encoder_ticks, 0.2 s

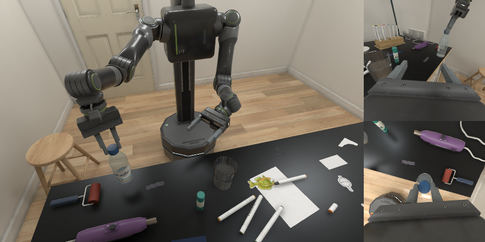R joints 69 35 37 30 -99 149, 732 -426 176, 22 8 -97, 35 -94 0, 30. L joints 40 -14 67 53 -49 121, 691 -125 116, 52 -83 -17, -85 -53 1, 90. Torso joints 599. Camera 1144 -276 594, -75 14 -65, 22 97 -4
2835,2445,2471,2384,923,3743,30,2500,1890,2814,2654,1490,3427,90,599

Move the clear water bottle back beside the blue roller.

2829,2443,2470,2385,929,3746,24,2500,1890,2815,2654,1490,3427,90,599
